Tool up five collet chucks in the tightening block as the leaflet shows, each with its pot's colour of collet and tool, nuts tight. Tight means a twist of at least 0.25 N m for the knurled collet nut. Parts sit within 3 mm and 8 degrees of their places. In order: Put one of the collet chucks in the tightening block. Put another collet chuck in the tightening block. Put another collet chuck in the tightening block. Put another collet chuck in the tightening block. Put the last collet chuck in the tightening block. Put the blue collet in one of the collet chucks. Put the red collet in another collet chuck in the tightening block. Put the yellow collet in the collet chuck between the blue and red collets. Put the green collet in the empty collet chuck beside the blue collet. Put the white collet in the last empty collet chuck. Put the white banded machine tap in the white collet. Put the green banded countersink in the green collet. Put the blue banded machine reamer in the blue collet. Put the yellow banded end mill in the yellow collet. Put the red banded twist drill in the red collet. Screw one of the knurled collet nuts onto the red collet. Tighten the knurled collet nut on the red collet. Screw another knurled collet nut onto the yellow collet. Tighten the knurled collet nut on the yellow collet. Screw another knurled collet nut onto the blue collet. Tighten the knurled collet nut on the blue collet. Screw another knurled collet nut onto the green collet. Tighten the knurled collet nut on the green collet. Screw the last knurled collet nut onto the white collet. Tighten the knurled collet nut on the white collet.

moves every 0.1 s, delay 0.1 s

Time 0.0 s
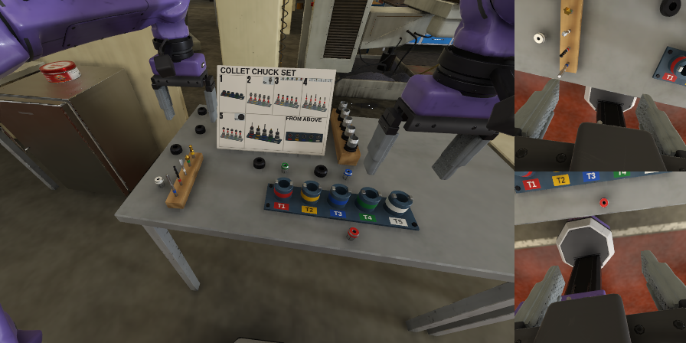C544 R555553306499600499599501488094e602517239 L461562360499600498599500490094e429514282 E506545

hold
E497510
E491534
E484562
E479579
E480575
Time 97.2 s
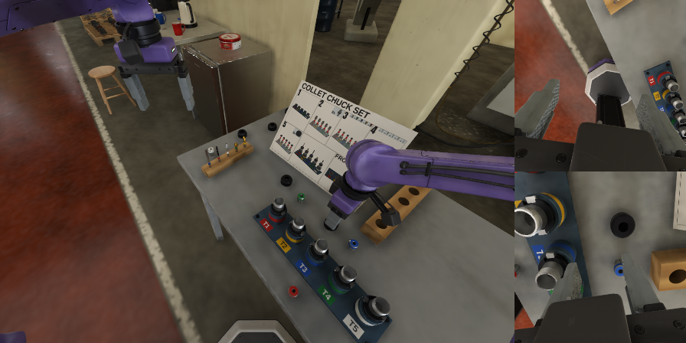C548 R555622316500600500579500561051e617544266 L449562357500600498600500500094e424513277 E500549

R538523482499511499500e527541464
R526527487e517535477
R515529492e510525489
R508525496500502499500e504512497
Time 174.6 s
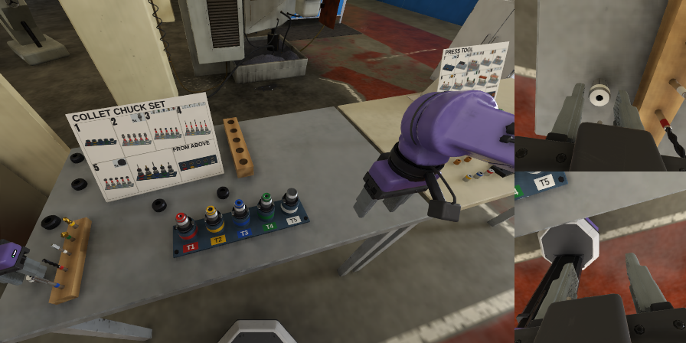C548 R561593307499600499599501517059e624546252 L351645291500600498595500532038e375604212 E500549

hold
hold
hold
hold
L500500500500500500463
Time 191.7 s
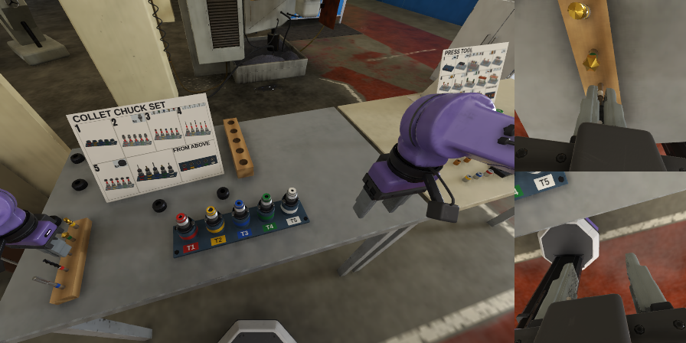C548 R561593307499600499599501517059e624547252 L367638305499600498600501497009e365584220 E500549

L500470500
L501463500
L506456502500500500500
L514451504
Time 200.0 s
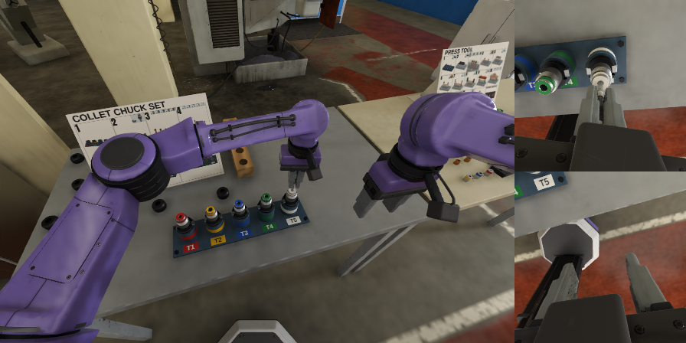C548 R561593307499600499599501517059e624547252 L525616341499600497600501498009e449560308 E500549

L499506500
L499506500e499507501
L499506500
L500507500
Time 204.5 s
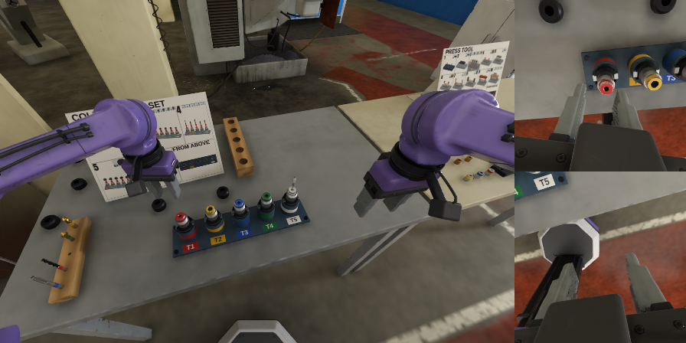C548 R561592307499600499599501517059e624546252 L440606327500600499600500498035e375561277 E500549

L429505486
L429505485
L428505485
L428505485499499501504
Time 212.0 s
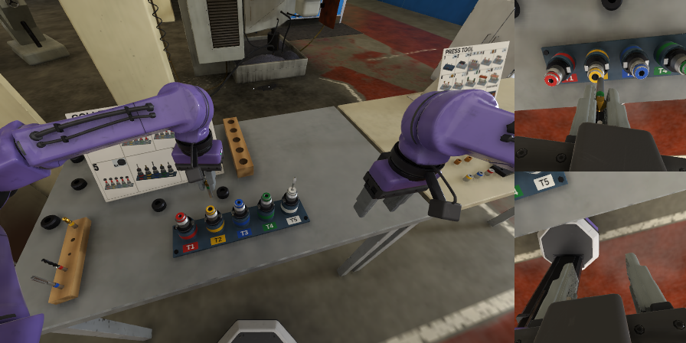C548 R561592307500600499599501517059e624546252 L470602331499600498600501498014e395554295 E500549

L561500510e553495524
L557500510e550497520
L551502509e546499516
L546503509e542501512
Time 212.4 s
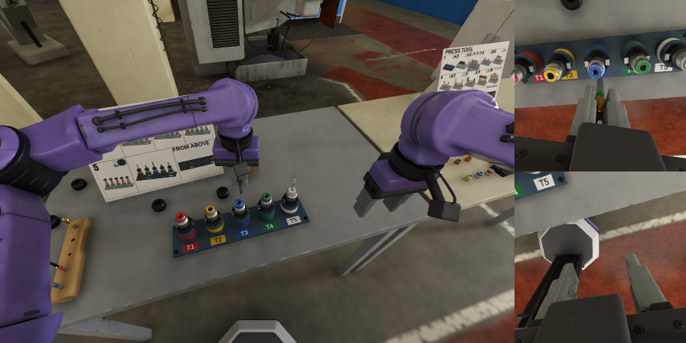C548 R561592307500600499599501517059e624546252 L488602333499600498600501498014e412552303 E500549

L538507508
L531511506
L520514504
L510516502
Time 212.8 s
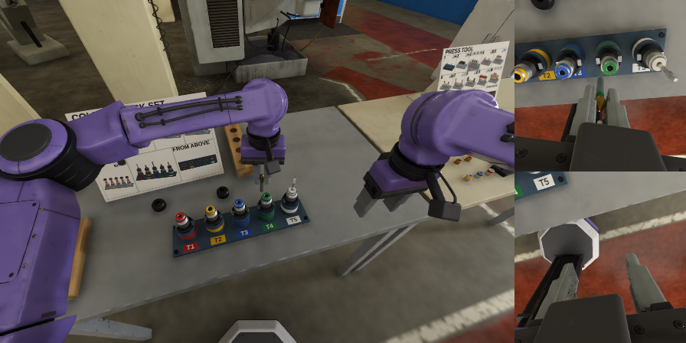C548 R561592307499600499599501517059e624546252 L503603336499600498600501498014e424552306 E500549

L503515500
L500512500
L499508500
hold
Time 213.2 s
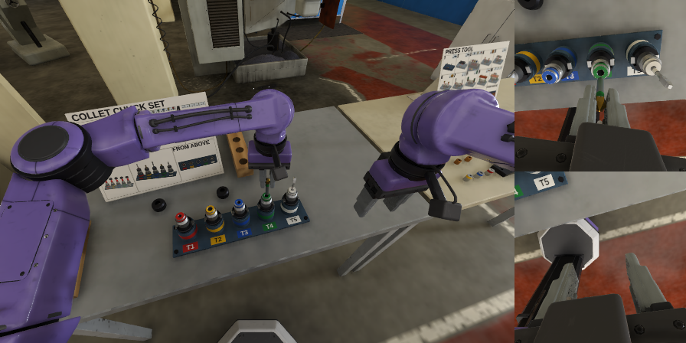C548 R561592307499600499599501517059e624546252 L506608336499600498600500498014e427554307 E500549

hold
hold
hold
L499501502
L499502503
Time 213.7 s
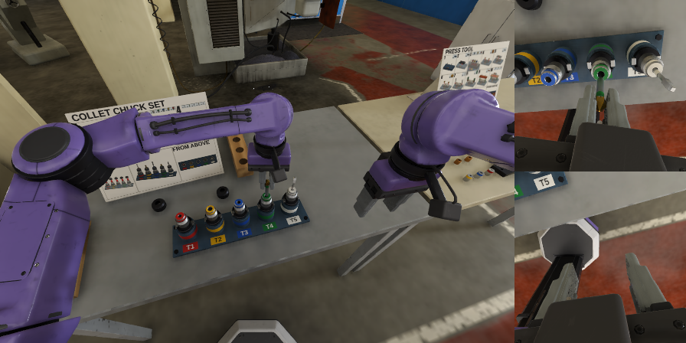C548 R561592307499600499599501517059e624546252 L506609336500600498600500498014e426555307 E500549

L499504504
L500504504e500507502
hold
hold
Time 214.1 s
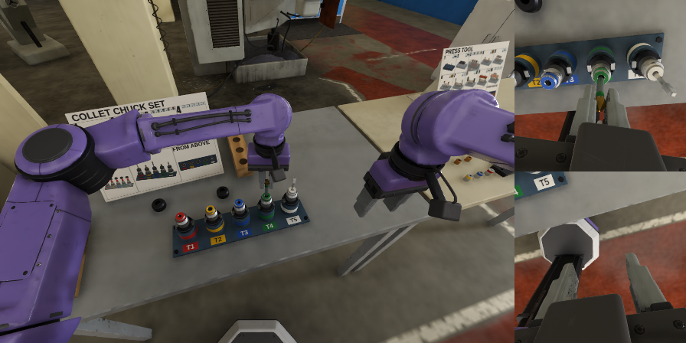C548 R561592307499600499599501517059e624546252 L506610337500600498600500498014e426555307 E500549

hold
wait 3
L500500499500500501500
L499501499
L499502499
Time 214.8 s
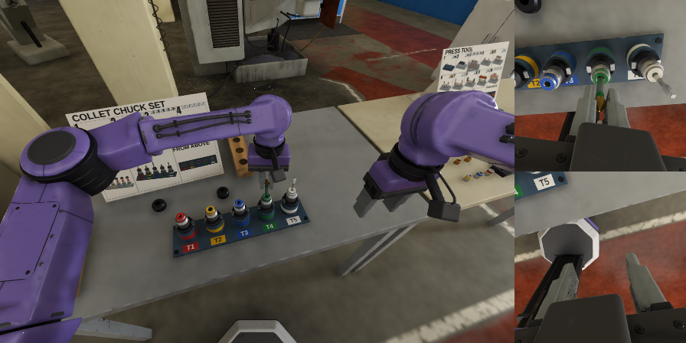C548 R561593307499600499599501517059e624546252 L506611337500600498600500498014e427557308 E500549

L499503499
L499505500
L500506500
L500507500
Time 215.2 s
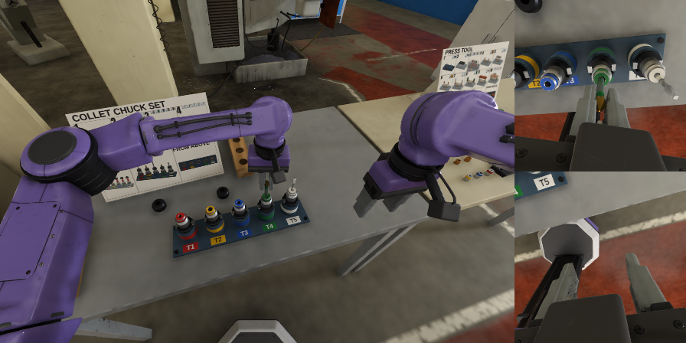C548 R561593307499600499599501517059e624546252 L505612337499600498600501498014e427557308 E500549

L501509500
L500500500
hold
hold
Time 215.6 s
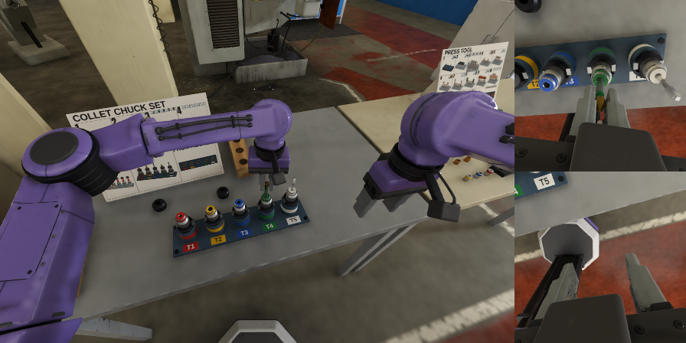C548 R561593307499600500599501517059e624547253 L506613337499600498600501498014e427558308 E500549

hold
hold
hold
hold
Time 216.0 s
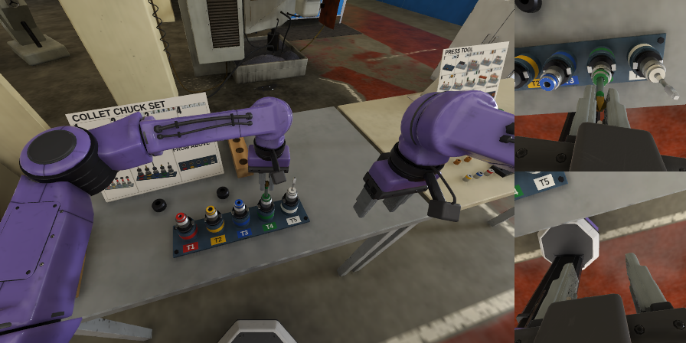C548 R561593307499600499599501517059e624546252 L505612337499600498600501498014e427556308 E500549

L500502501
L500503500
L500504500
L500505500
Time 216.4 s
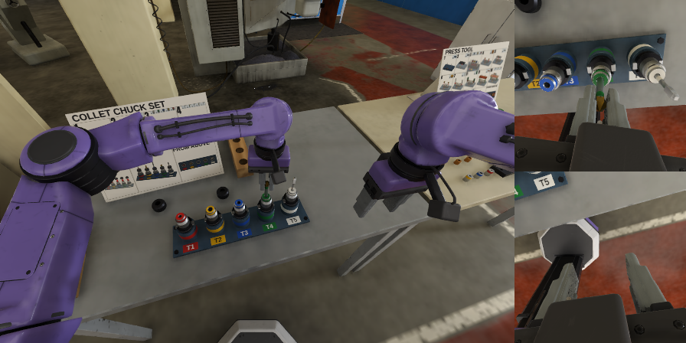C548 R561593307499600499599501517059e624546252 L506612337499600498600501498014e427557308 E500549

L500505500
L500505500
L500505500
L499505500
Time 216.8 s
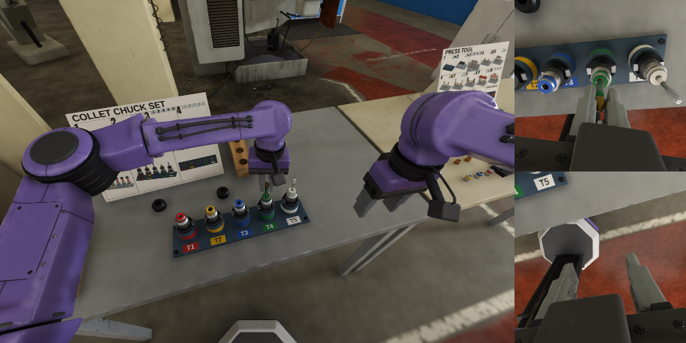C548 R561593307499600499599501517059e624546252 L506613337499600498600501498014e427557308 E500549

L499505500
L499504500
L500504500
L500504500
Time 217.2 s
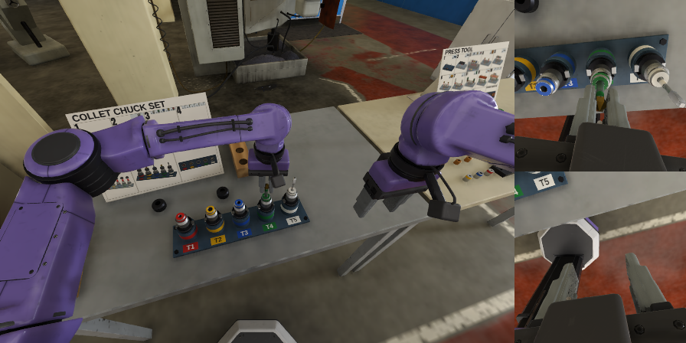C548 R561593307499600499599501517059e624546252 L505615337499600498600501498014e427558308 E500549

L500505500
L500505500
L500505500
L500504500
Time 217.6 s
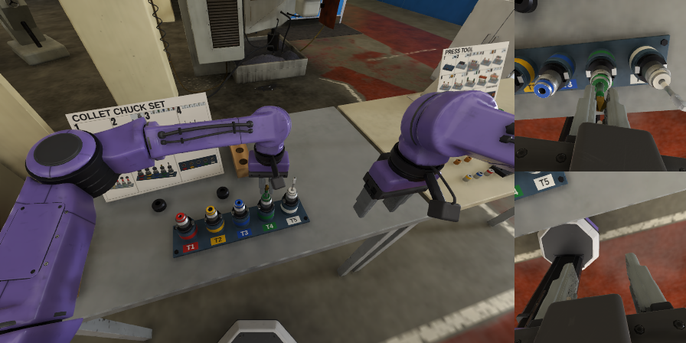C548 R561593307499600499599501517059e624546252 L506617337499600498600501498014e427559308 E500549

L499504500
L499504500
L499505500
L500505500
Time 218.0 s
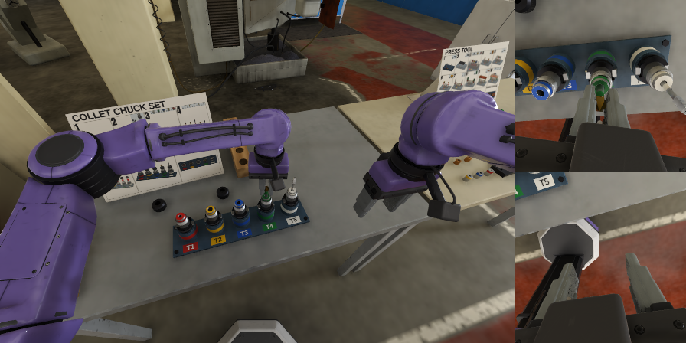C548 R561593307499600499599501517059e624546252 L506618337499600498600501498014e427559308 E500549

L500505500
L500505500
L499505500
L499505500
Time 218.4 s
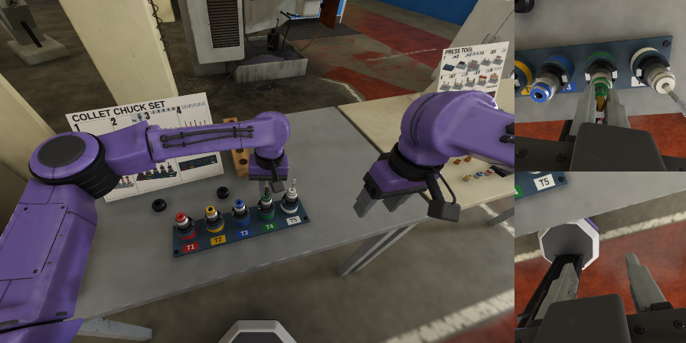C548 R561593307499600499599501517059e624546252 L506620337499600498600501498014e427560308 E500549

L499504500
L499505500
hold
L500504500
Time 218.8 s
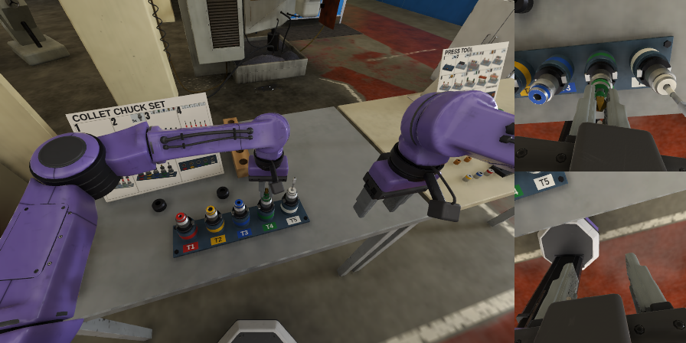C548 R561593307499600500599501517059e624547252 L506620337499600498600501498014e427560309 E500549

hold
L499504500
L499503500
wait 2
L499503501
hold
L500504501
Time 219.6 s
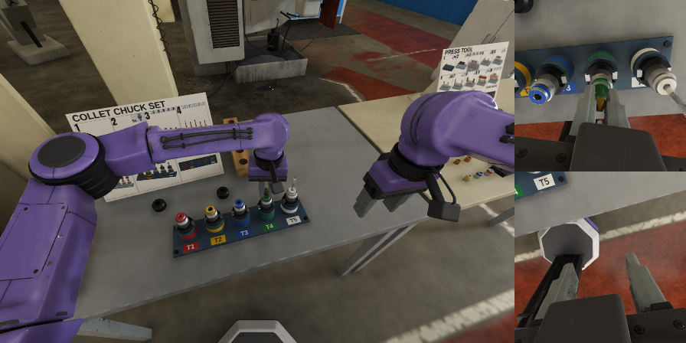C548 R561593307499600499599501517059e624547252 L505620337499600498600501498014e427560309 E500549

L501503501
L501503500
L501504499
L500503498
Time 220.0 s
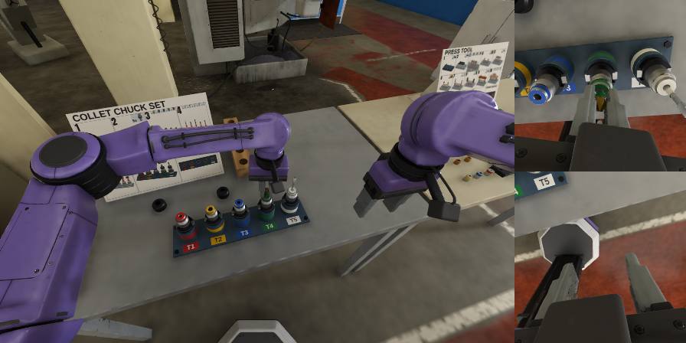C548 R561593307499600500599501517059e624547253 L506620338499600498600501498014e427560309 E500549

hold
hold
L499503498
L498503499
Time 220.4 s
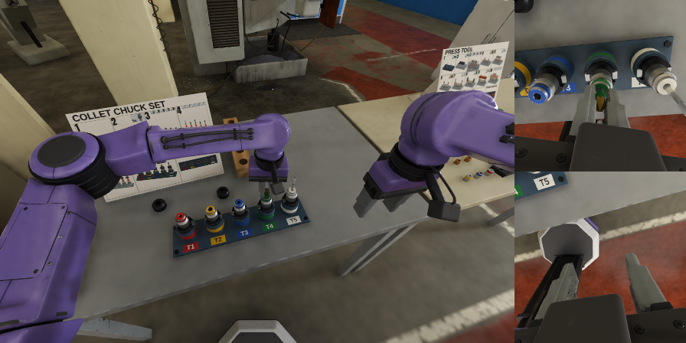C548 R561593307499600499599501517059e624546252 L506620337499600499600501498014e427560309 E500549

hold
L497503501
hold
L498504502
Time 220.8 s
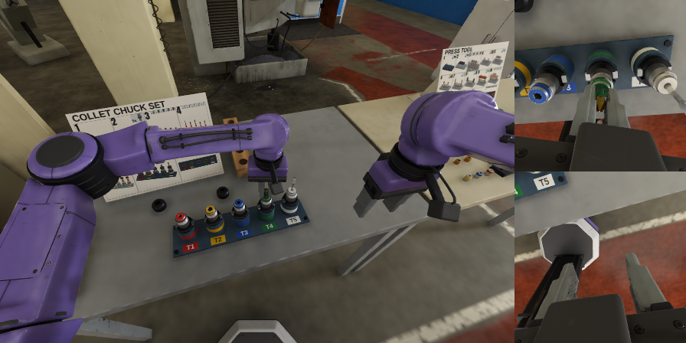C548 R561593307499600499599501517059e624546252 L505620337499600498600501498014e426560309 E500549

L498503503
L498503504
L499504504
L500504503
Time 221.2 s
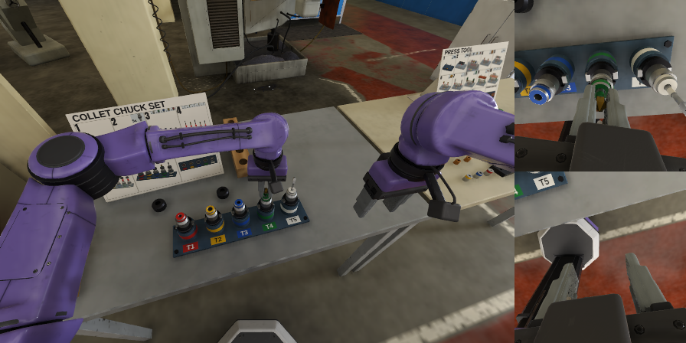C548 R561593307499600500599501517059e624547253 L505620338499600498600501498014e426560309 E500549

L500503502
hold
L501503502
L502504501
hold
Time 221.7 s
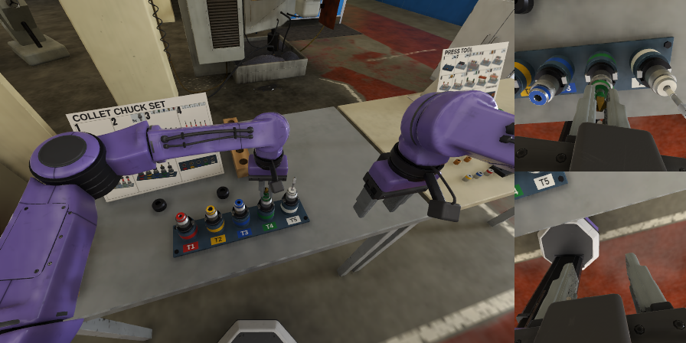C548 R561593307499600500599501517059e624547253 L505620338499600498600501498014e427560309 E500549

L502503499
L501503498
hold
L502503497
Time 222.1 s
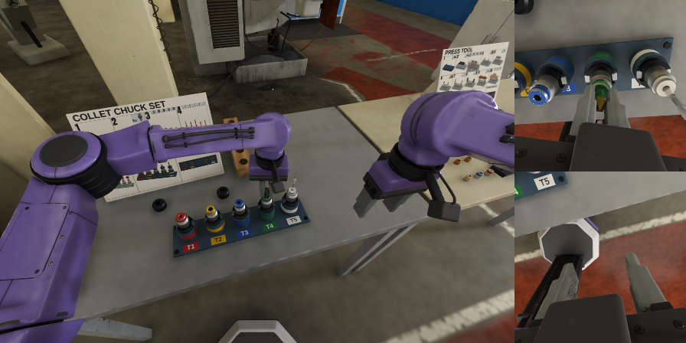C548 R561593307499600500599501517059e624547253 L506620338499600498600501498014e428559309 E500549

L501503496
L500503496
hold
L499503498
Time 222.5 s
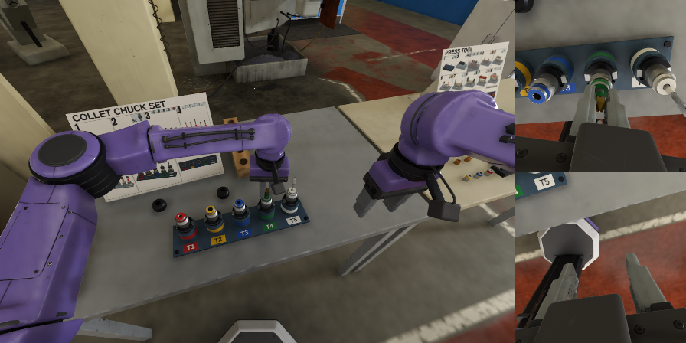C548 R561593307499600499599501517059e624546252 L506620337498600499600502498014e427559308 E500549

L498503499
L498503500
L498503501
L497503502
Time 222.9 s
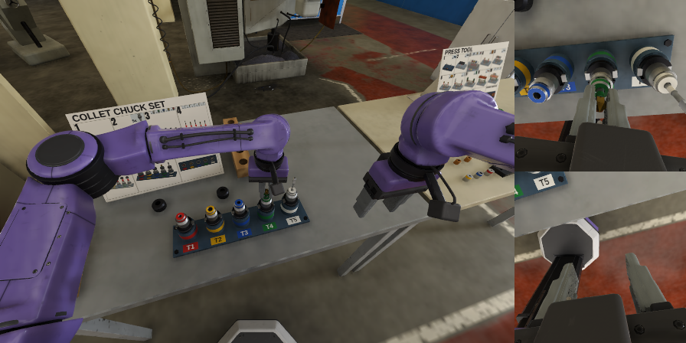C548 R561593307499600499599501517059e624546252 L505620337499600499600501498014e426559308 E500549

L497503503
hold
L498503504
L498503504
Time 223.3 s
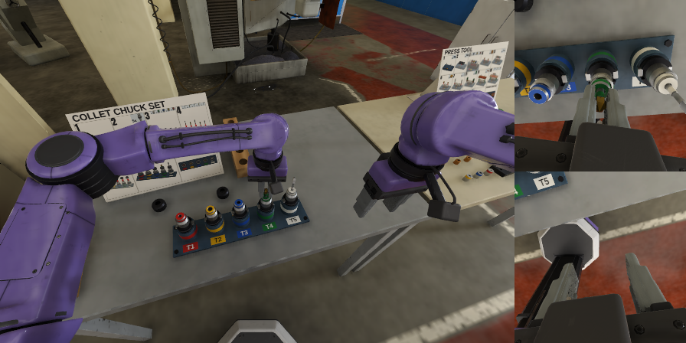C548 R561593307499600500599501517059e624547253 L505620337499600498600501498014e426559309 E500549

L499503504
L500503503
L500504501
hold
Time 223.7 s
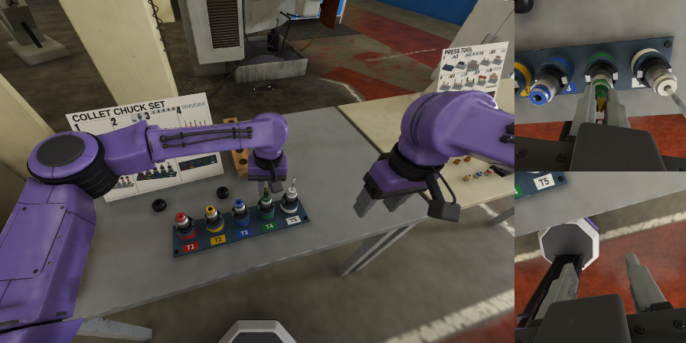C548 R561593307499600500599501517059e624547253 L505620338499600498600501498014e427559309 E500549

L500503501
L500503500
hold
L500503499500501500500
L500503499500502500500
hold
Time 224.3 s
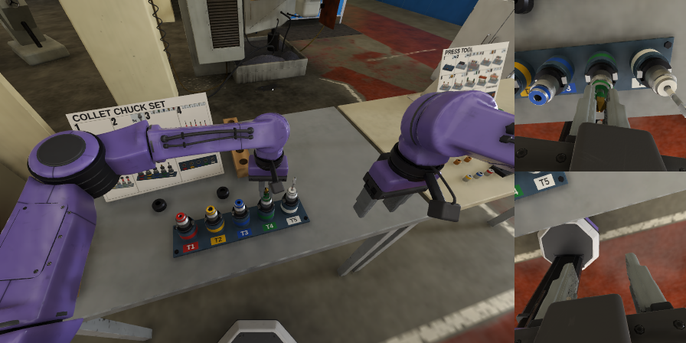C548 R561593307499600499599501517059e624547252 L505620338499600498600501498014e427559309 E500549

L500504499500500500500
L500503499500497500500
hold
L500503499499499500500
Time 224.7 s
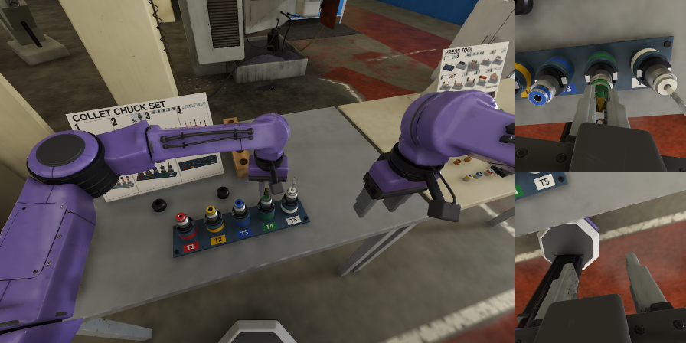C548 R561593307499600499599501517059e624547252 L506620337499600499600501497014e427559308 E500549

L500503500499503500500
hold
L500504500499501500500
L500503500500498500500
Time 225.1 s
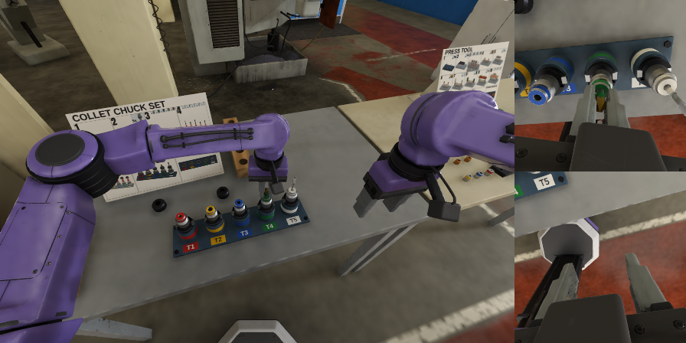C548 R561593307499600499599501517059e624546252 L506620337499600499600501498014e427559308 E500549

L500503500500497500500
hold
L500504500499502500500
L501504500499503500500
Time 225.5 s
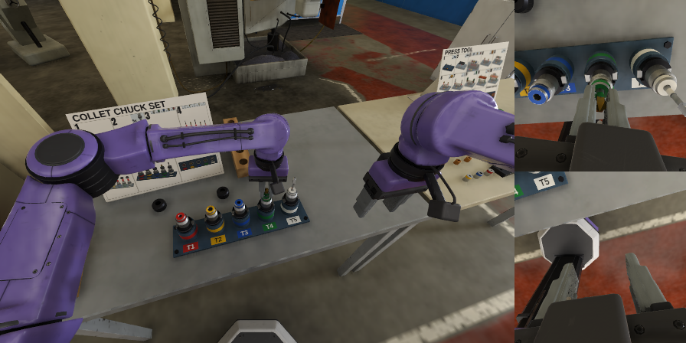C548 R561593307499600500599501517059e624547252 L506620337499600499600501499014e427558308 E500549

hold
L500503500500499500500
L500503499500497500500
L501503499
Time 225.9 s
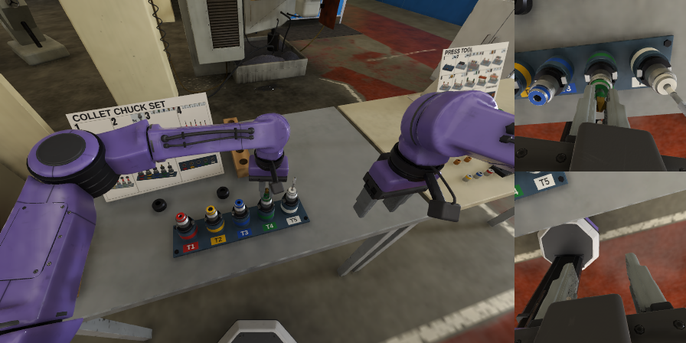C548 R561593307499600500599501517059e624547252 L506621337499600498600501497014e427558308 E500549

L500503499500501500500
L500504499499503500500
L499504499
L499503499499500500500
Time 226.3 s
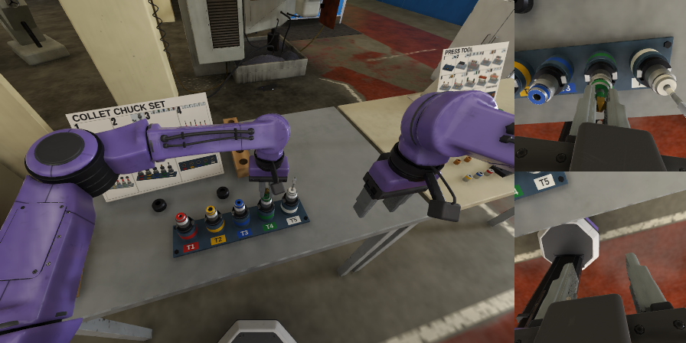C548 R561593307499600499599501517059e624546252 L506620337499600499600501498014e427558308 E500549

L499503499500497500500
hold
L498503501500499501500
L498504501499503501500
